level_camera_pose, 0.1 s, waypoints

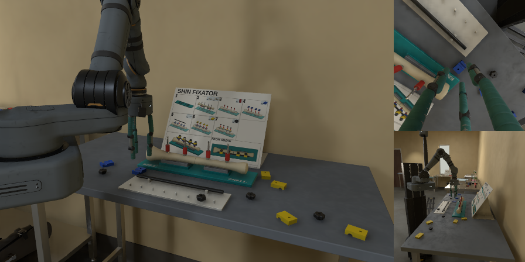R -193 345 997, 1 100 0, -46 0 -89, 53. Base. Camera 1273, 1 26 97, 100 -2 0
R452586499501600500454500411053 B500500500

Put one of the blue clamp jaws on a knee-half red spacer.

R450591499500600500454500411053
